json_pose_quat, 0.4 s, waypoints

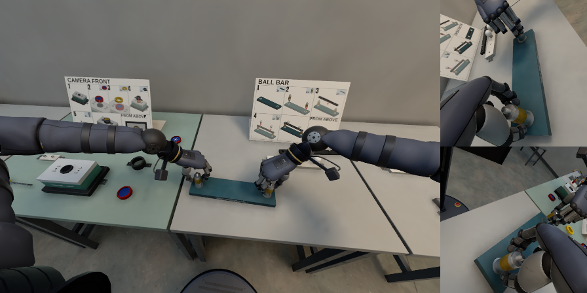R 437 -120 67, 0 1 -100, -40 92 1, 32, tips 15 23 124, 24 70 125, 6 70 125, -10 40 66, -22 39 60. L 439 140 65, 0 1 -100, -37 93 1, 32, tips 15 -23 124, 24 -70 125, 7 -70 126, -10 -40 66, -22 -40 59. Camera 130 11 559, 70 10 -71, 14 -99 0
{"right": {"position": [0.437, -0.120, 0.067], "rotation": [0.002, -0.205, 0.979, 0.004], "gripper": 0.032, "thumb": [0.015, 0.023, 0.124], "index": [0.024, 0.070, 0.125], "middle": [0.006, 0.070, 0.125], "ring": [-0.010, 0.040, 0.066], "little": [-0.022, 0.039, 0.060]}, "left": {"position": [0.439, 0.140, 0.065], "rotation": [0.001, 0.188, -0.982, -0.003], "gripper": 0.032, "thumb": [0.015, -0.023, 0.124], "index": [0.024, -0.070, 0.125], "middle": [0.007, -0.070, 0.126], "ring": [-0.010, -0.040, 0.066], "little": [-0.022, -0.040, 0.059]}}

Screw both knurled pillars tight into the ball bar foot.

{"right": {"position": [0.437, -0.120, 0.066], "rotation": [0.001, -0.444, 0.896, 0.002], "thumb": [0.016, 0.023, 0.124], "index": [0.024, 0.071, 0.125], "little": [-0.021, 0.039, 0.060]}, "left": {"position": [0.439, 0.140, 0.064], "rotation": [0.003, 0.429, -0.903, -0.003]}}
